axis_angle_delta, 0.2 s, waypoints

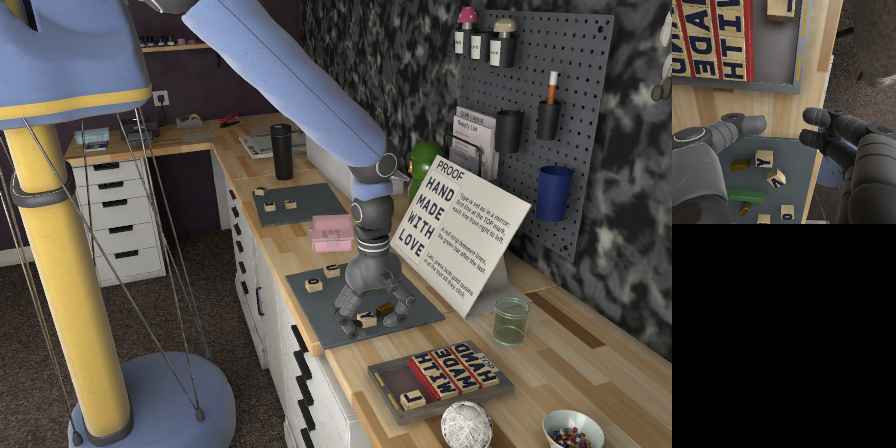R 417 -820 828, 0 -1 -100, -99 13 0, 40, tips 0 -32 159, 15 31 160, -15 30 161. Base. Camera -36 -1573 1460, 41 82 -41, 89 -46 -4

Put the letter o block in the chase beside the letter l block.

position: 0.3 11.1 0.3; rotation: -0.04 0.05 -1.00 1.1; gripper: 4.0; index: 0.0 0.1 0.0; middle: 0.0 0.0 0.0
base: 0.0 0.0 0.0
